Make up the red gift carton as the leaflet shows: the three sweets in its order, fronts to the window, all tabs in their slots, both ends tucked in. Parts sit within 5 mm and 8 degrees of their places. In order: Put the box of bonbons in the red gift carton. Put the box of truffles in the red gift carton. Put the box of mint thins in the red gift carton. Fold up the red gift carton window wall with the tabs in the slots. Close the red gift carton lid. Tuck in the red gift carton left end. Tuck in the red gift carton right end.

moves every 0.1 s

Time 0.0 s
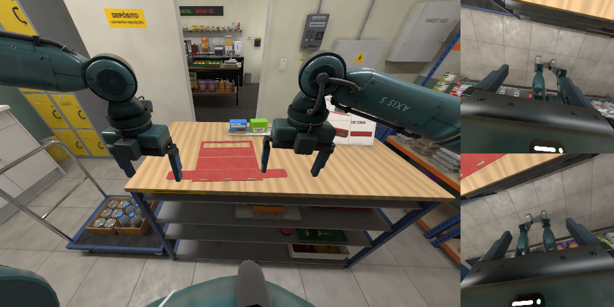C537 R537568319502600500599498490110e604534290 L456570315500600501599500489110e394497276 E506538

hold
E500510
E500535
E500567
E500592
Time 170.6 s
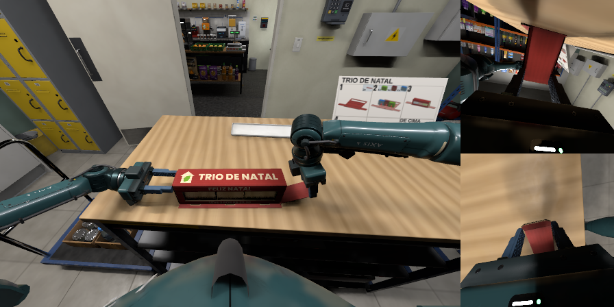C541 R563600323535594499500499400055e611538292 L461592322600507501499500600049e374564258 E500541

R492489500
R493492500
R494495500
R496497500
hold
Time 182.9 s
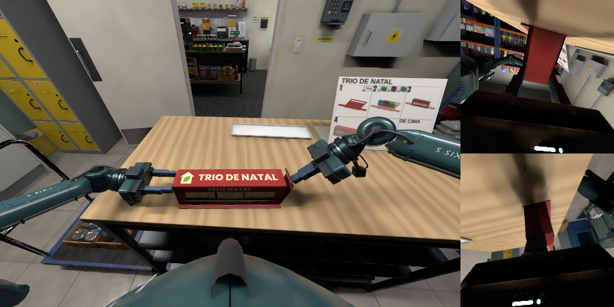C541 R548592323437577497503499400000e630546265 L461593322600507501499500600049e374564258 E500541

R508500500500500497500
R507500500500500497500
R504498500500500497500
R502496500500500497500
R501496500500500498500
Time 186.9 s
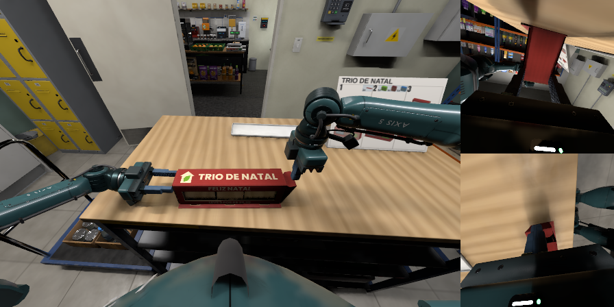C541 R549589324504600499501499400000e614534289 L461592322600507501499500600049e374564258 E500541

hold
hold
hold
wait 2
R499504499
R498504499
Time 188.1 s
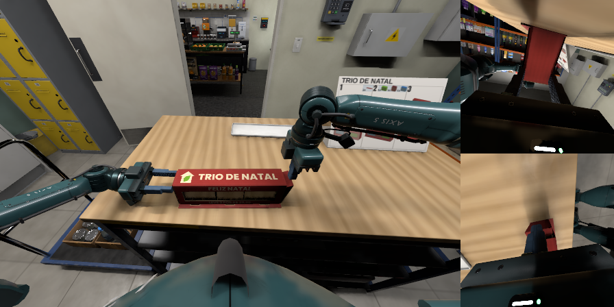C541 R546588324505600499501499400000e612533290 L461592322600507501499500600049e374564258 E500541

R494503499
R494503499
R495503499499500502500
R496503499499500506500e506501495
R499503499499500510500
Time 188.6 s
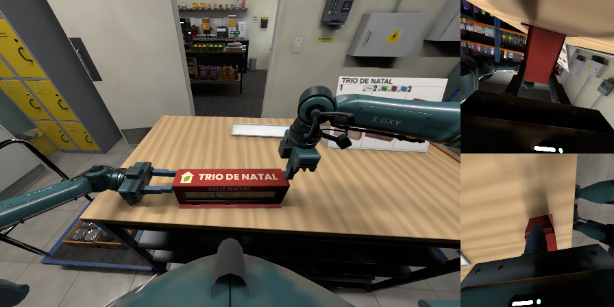C541 R544588323501600499501499400000e611533291 L462592322600507501499500600049e374564258 E500541

R500504499499500513500
R500504499500500514500
R500503499500500514500
R500503499499500514500
R500503499499500514500
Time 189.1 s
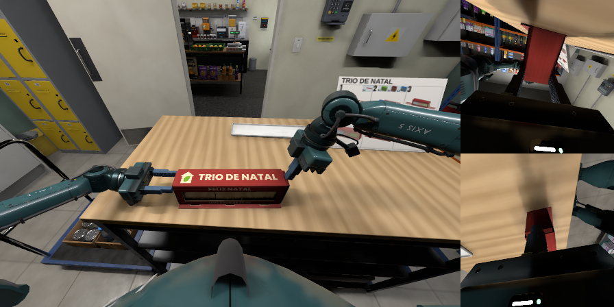C541 R544589323478598499502499400000e619538282 L461593322600507501499500600049e374564258 E500541

R500503499499500514500
R500503499499500514500
R500503500500500514500
R500503500500500513500
R500502500500500513500
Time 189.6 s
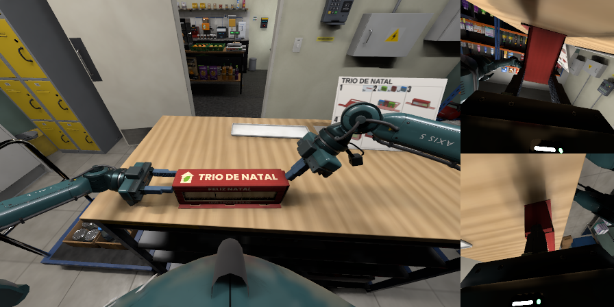C541 R544589323453588498502499400000e625542274 L461593322600507501499500600049e374564258 E500541

R500502500499500514500
R500502500499500514500
R500501500500500514500
R499501500500500513500
R499501500500500513500
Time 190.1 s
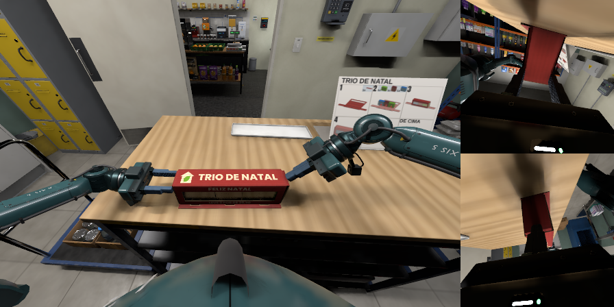C541 R543589323433574498502499400000e629546267 L461593322600507501499500600049e374564258 E500541

R499500500500500513500
R500500500500500514500
R499500500500500514500
R499500501500500513500
R498500501500500513500
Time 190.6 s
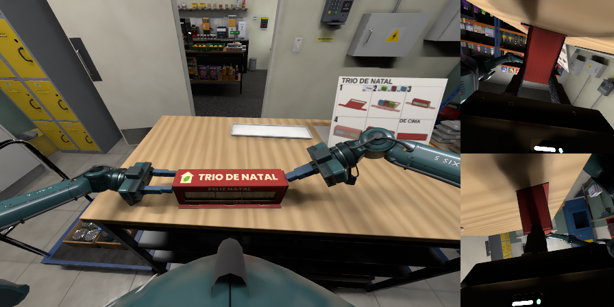C541 R543589323417556497503499400000e631549262 L461593322600507501499500600049e374564258 E500541

R498500501500501513500
R498500500500501513500
R498500500500500513500
R498501500500500513500
R498500500500500510500
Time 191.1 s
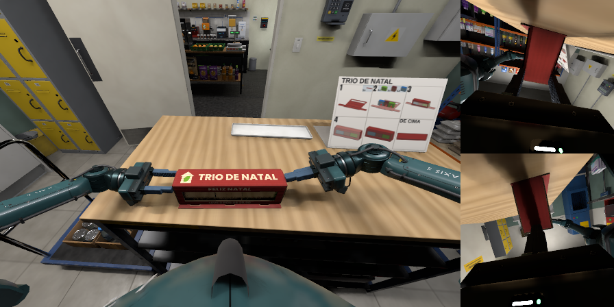C541 R542589323407536498503500400000e631553260 L461593322600507501499500600049e374564258 E500541

R499500500500500506500
hold
hold
hold
R501500500500500501500
R503500500
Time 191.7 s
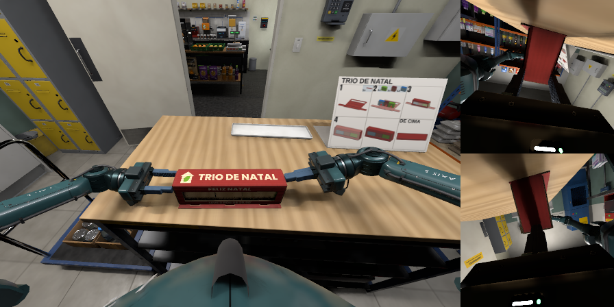C541 R542589323405531497503500400000e631555260 L461593322600507501499500600049e374564258 E500541

R504501500500500501500
R505500500500500502500
R504500500
R503500500500500501500
R502500500500500501500
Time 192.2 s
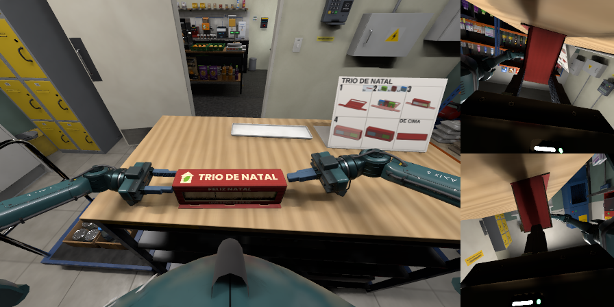C541 R544589323404529498503500400000e631555259 L461593322600507501499500600049e374564258 E500541

Re500497501
hold
R500500501
hold
R500500500500500500540
R500500500500500500540
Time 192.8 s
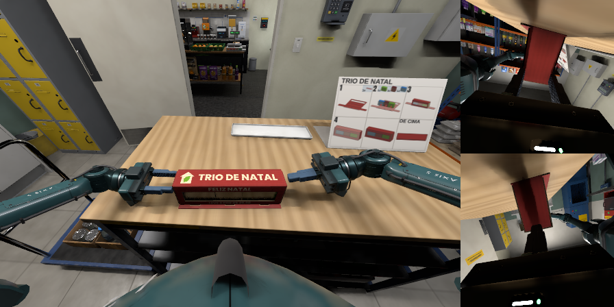C541 R544589323404528498503500400000e631554259 L461593322600507501499500600049e374564258 E500541

R500501500500500501540
R500502500500500503540
R500503500500500504540
R499503500500500504540
R499503500500500503540
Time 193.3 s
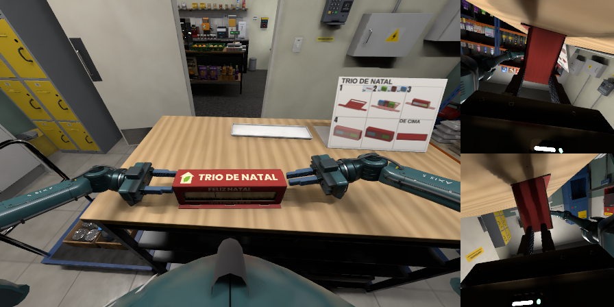C541 R544591323403523498503500400020e631556259 L461593322600507501499500600049e374564258 E500541

R499503500500500503540
R499503500500500504539
R499503500500500504500
R499503499500500504500
R499503500500500503500
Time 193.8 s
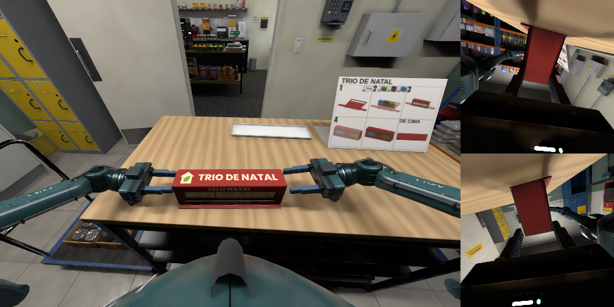C541 R543592323401516498502500400064e630558260 L461593322600507501499500600049e374564258 E500541

R499503500500500503500
R498502500500500503500
hold
R497500500500500501500
R497500500
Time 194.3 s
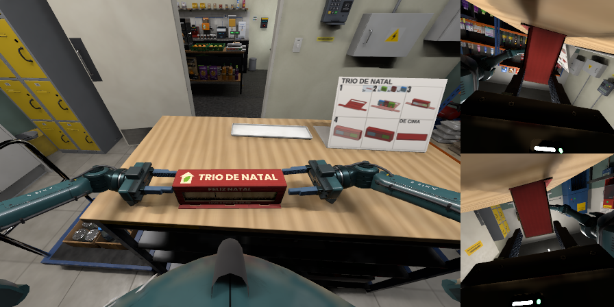C541 R542593323401513498503500400064e629560260 L461593322600507501499500600049e374564258 E500541

R496500500
R497500500
R498500500
R499500500
R499500500
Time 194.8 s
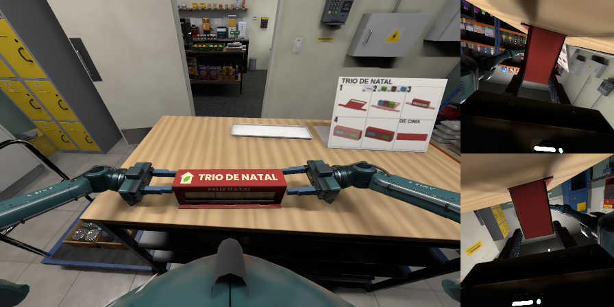C541 R541593323401513498502500400064e629560261 L461593322600507501499500600049e374564258 E500541

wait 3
R500500500500500500497
R500500500500500500496
R500500500500500500509
hold
R500500500500500500497
R500500500500500500496
R500500500500500500509
R500500500500500500497
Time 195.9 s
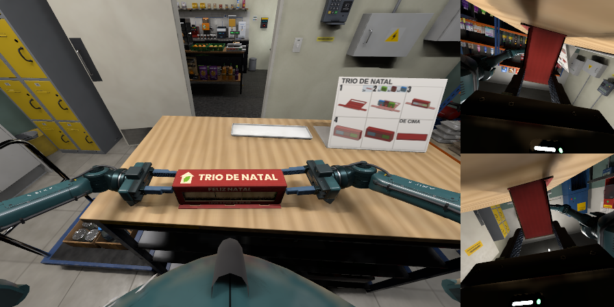C541 R541593323401513498502500400061e629560261 L461593322600507501499500600049e374564258 E500541

R500500500500500500497
hold
R500500500500500500497
hold
hold
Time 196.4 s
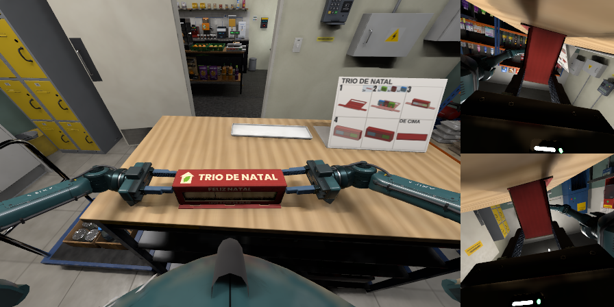C541 R541593323401513498502500400056e629560261 L461593322600507501499500600049e374564258 E500541

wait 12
R501500500
hold
R502500500
R502500500
R503500500
hold
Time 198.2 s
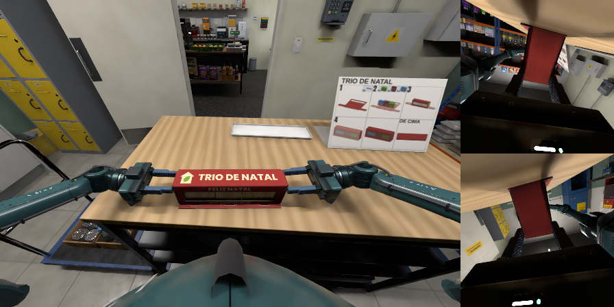C541 R542593323401513498502500400056e629560261 L461593322600507501499500600049e374564258 E500541

R502500500
hold
R501500500
R501500500
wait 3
R500500500500500500497
hold
hold
R501500500500500500497
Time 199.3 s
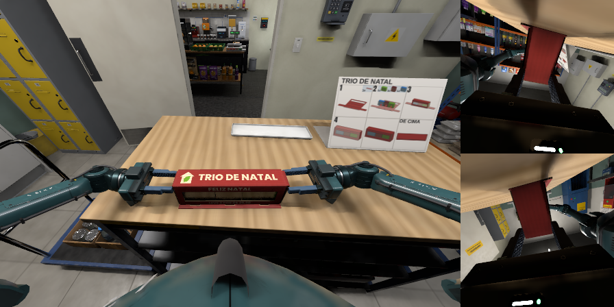C541 R542593323401512498502500400055e629560260 L461593322600507501499500600049e374564258 E500541

R502500500
R504500500
R505501500
R505501500
R504501500
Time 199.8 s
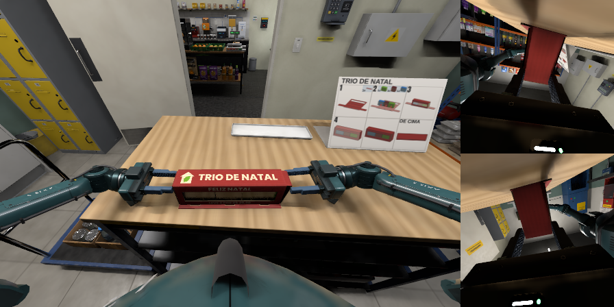C541 R544593323401512498502500400055e629560260 L461593322600507501499500600049e374564258 E500541

hold
hold
R499501500
R497500500
R496500500
R495500500
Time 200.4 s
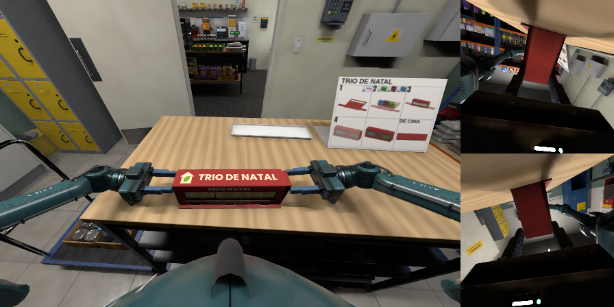C541 R544593323401512498502500400055e629560260 L461593322600507501499500600049e374564258 E500541

R495500500
R495500500
R496500500
R496500500
R496500500
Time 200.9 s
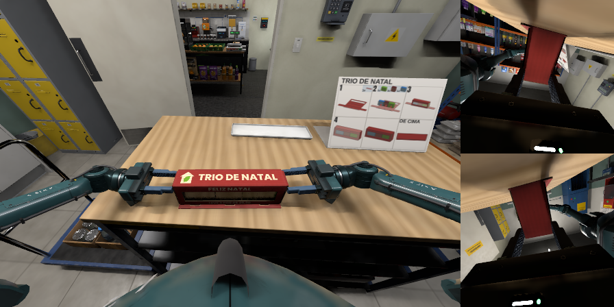C541 R542593323401513498502500400055e629560261 L461593322600507501499500600049e374564258 E500541

R497500500
R497500500
R497500500
R497500500
R497500500
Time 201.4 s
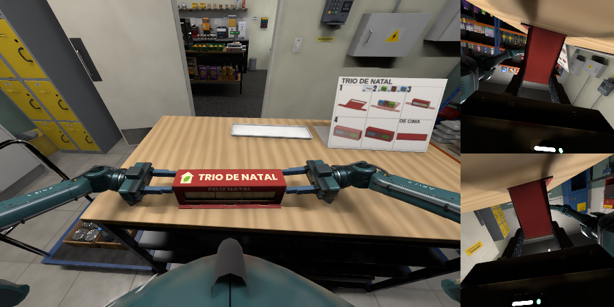C541 R540593323401513498502500400055e629560261 L461593322600507501499500600049e374564258 E500541

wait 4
R499500500500500500496
R499500500500500500509
hold
hold
hold
R500500500500500500509
hold
R501500500
R502500500
R503500500
R503500500500500500509
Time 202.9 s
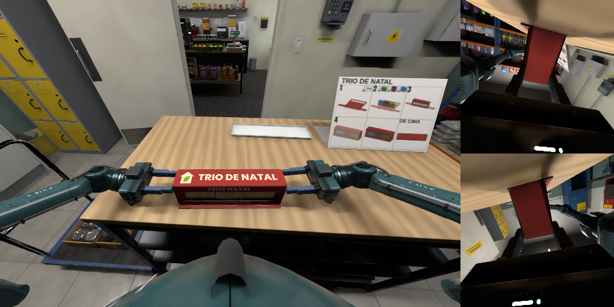C541 R541593323401513498502500400056e629560261 L461593322600507501499500600049e374564258 E500541

R503500500
R502500500500500500509
R502500500
hold
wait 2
R501501500
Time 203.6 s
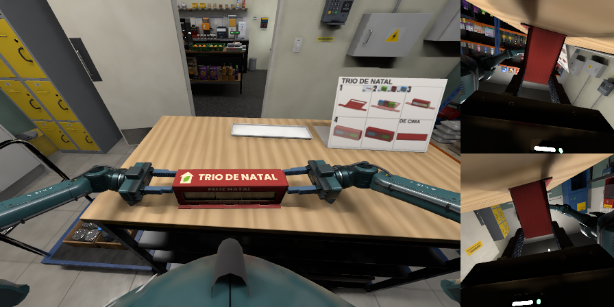C541 R542593323401512498502500400056e629560261 L461593322600507501499500600049e374564258 E500541

R502501500
R503501500
R504501500
R505501500
R505500500
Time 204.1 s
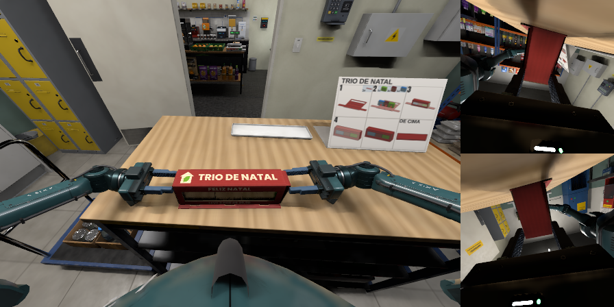C541 R544593323401512498502500400056e629560260 L461593322600507501499500600049e374564258 E500541

R503500500
R502500500
hold
hold
hold
R500500500500500500514
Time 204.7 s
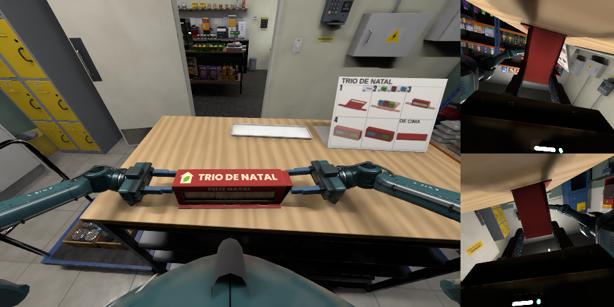C541 R545593323401513498502500400056e630560260 L462593322600507501499500600049e374564258 E500541

R500500500500500500507
hold
hold
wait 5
R502500500
R504500500500500499500
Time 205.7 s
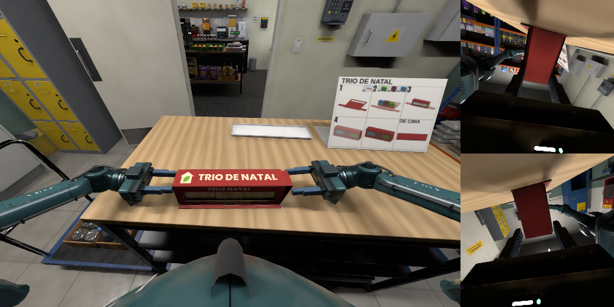C541 R545593323401513498502500400063e630560260 L461593322600507501499500600049e374564258 E500541

R505501500500500498500
R505500500500500498500
R505500500500500498500
R504500500
R503501500
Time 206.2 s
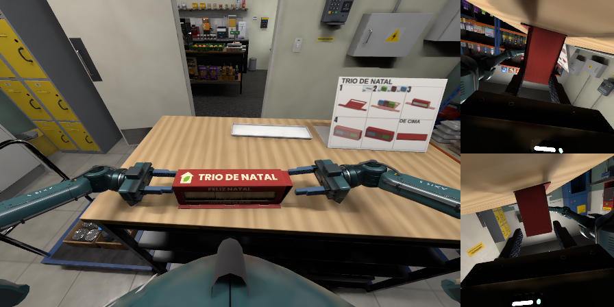C541 R547593323401516498502500400063e630558259 L461593322600507501499500600049e374564258 E500541

hold
hold
hold
R499500500500500499460
R499500500500500499460
R499500500500500499460
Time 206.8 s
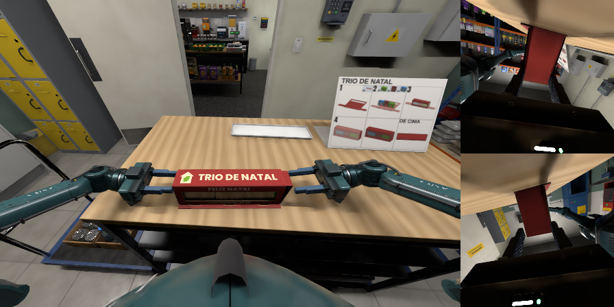C541 R547593323401517498502500400049e630558259 L461593322600507501499500600049e374564258 E500541

R498500499500500499460
R497500500500500499466
R497500500
R496500500
R496500500
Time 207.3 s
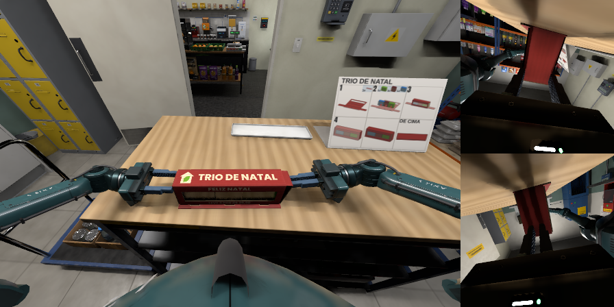C541 R546593323402518498502500400010e630558259 L461593322600507501499500600049e374564258 E500541

R495500500
R494499500
R494499500
R494499500
R495500500
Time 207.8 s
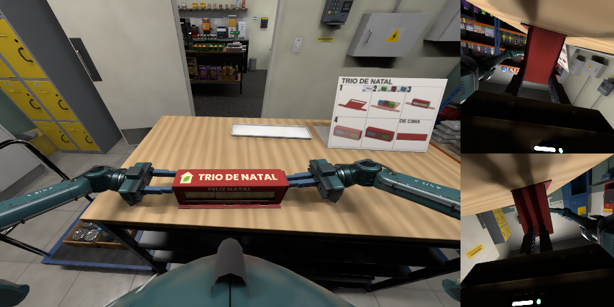C541 R543593323402518498502500400010e630559260 L461593322600507501499500600049e374564258 E500541

R496500500
R496500500
R497500500
R497500500e500497503
R498500500
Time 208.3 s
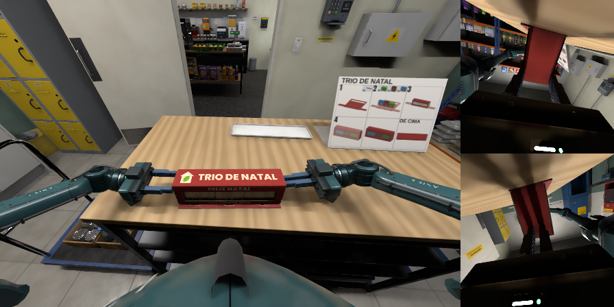C541 R541593323402518498502500400010e629559261 L461593322600507501499500600049e374564258 E500541

hold
R499500500
hold
hold
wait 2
R501500500500500499540 L499500500500500500540
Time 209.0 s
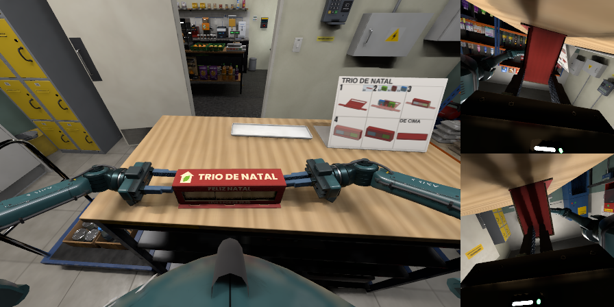C541 R541593323402518498502500400010e629558261 L461592322600507501499500600049e374564258 E500541

R502500500500500499540 L498500500500500501540
R504501500500500498540 L495500500500500501540
R505502499500500497538 L493499499500500501540
R505502500500500495500 L492499499500500502540
R504503500500500494500 L491498499500500502500
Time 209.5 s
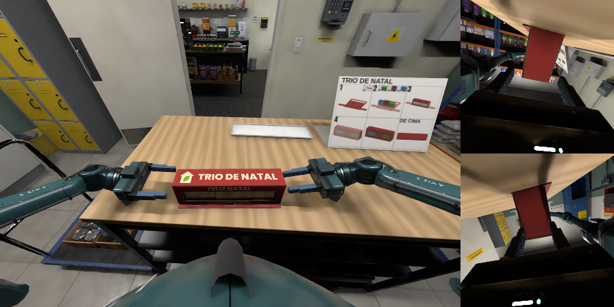C541 R543593323403524498502500400053e630557260 L458592322600509501499500600092e373563257 E500541

R503506500500500492500 L489497499500500504500
R503509500500500490500 L488496500500500507500
R503511500500500489500 L487495500500500509500
R502513500500500488500 L485494500500500509500
R501513500500500488500 L484492500500500510500
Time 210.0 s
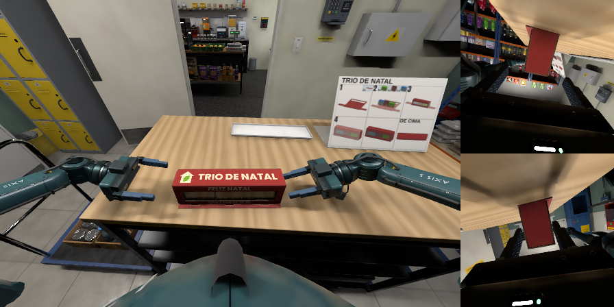C541 R544599323409542498502500400059e630554261 L451590322597523501499500600110e371557254 E500541

R501512500500500489500 L483490500500500510500
R501511500500500491500 L484489500500500510500
R500511500500500493500 L484489500500500510500
R499509500500500494500 L485489500500500510500
R499507500500500495500 L486489500500500510500
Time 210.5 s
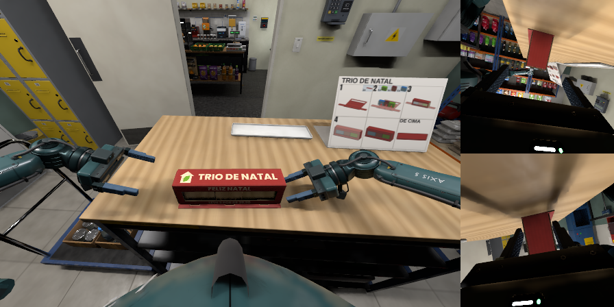C541 R544604323415553498502499400059e630554262 L443585322592539501499499600110e369551250 E500541

R498504500500500496500 L487488500500500510500
R498502500 L487486499500500511500
R498500500 L487485499500500511500
R497500500500500499500 L488485500500500511500
R496500500 L489484500499500510500
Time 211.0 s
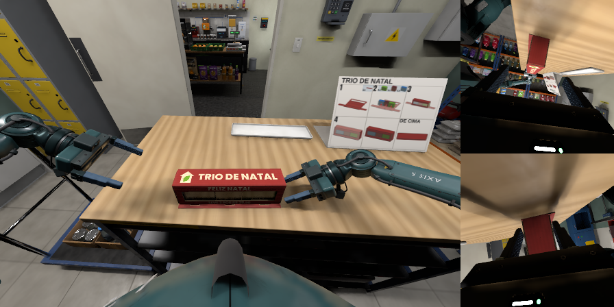C541 R543605323418557498502499400059e629553263 L436578322583556502499499600110e368547249 E500541

R496500500 L489484500499500510500
R497500500 L492487500500500508500
R498500500500500499500 L495492500500501505500
L498497500
L500499501500500500500
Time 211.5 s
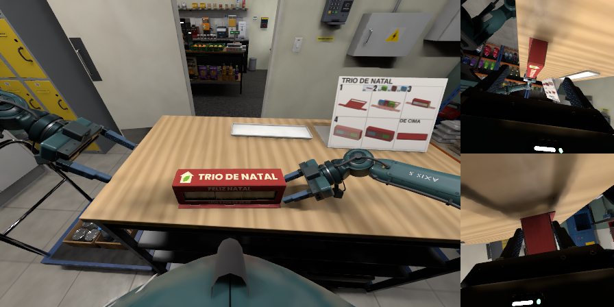C541 R542605323418558498502499400059e629553264 L433572322575566501499500600110e368545250 E500541

hold
L500500500
hold
hold
L500500499
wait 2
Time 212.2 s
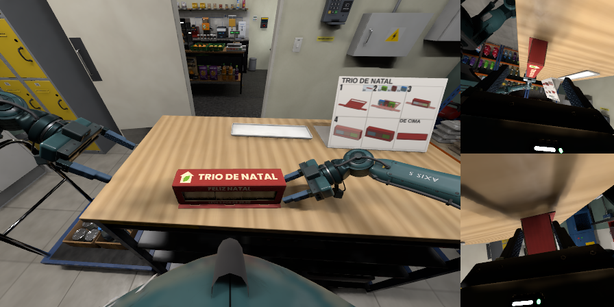C541 R542605323418558498502499400059e629553264 L433572321576565501499500600110e368545249 E500541

hold
R500500500500500500497
R500500500500500500509
R500500500500500500497
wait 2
R500500500500500500497
hold
R500500500500500500496
R500500500500500500509
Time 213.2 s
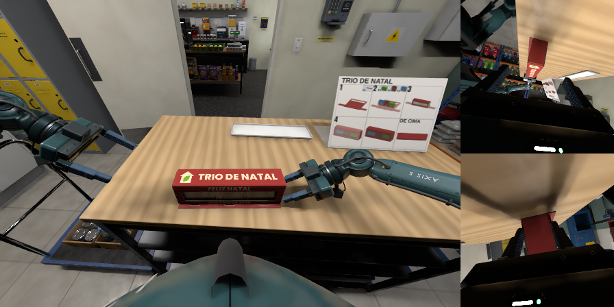C541 R542605323418558498502499400055e629553264 L433572321576565501499500600110e368545249 E500541

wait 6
R501500500
hold
R502500500
R503501500
R503501500
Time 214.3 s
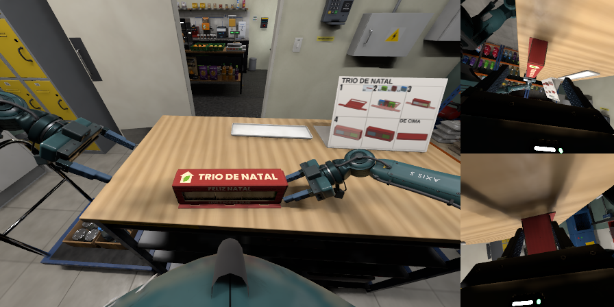C541 R543605323418558498502499400056e629553264 L433572321576565501499500600110e368545250 E500541

hold
R501500500
hold
R500500500
R499500500
R498500500
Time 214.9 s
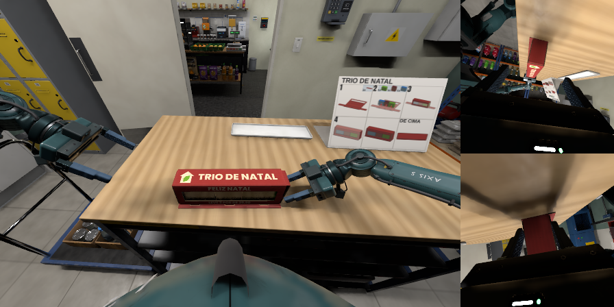C541 R543605323418558498502499400056e629553264 L433572321576565501499500600110e368545249 E500541

hold
R498500500
R498500500
hold
hold
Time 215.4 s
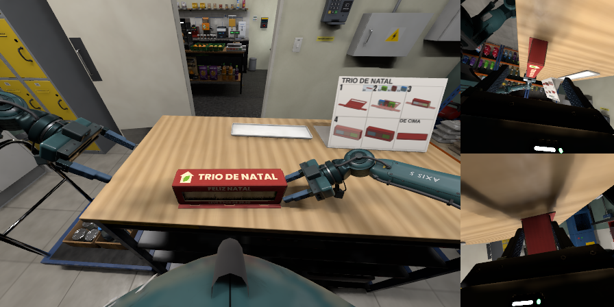C541 R542605323419558498502499400056e629553264 L433572321576565501499500600110e368545249 E500541

hold
hold
R499500500
hold
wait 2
R499500500500500500540
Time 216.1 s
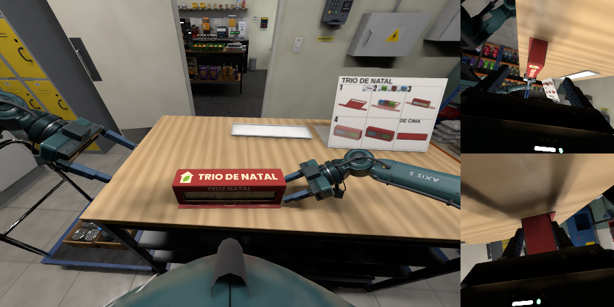C541 R542605323419558498502499400056e629553264 L433572321576565501499500600110e368545249 E500541

R499500500500500500540
R500500500500500500540
R501500500500500500540
R501500500500500500534
hold
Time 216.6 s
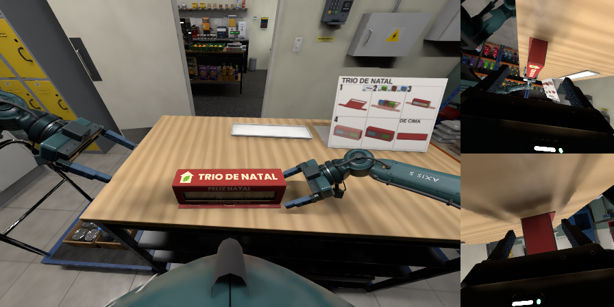C541 R542605323419558498502499400094e629553264 L433572321576565501499500600110e368545249 E500541

hold
hold
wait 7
R501500500
R503499500
R506497500
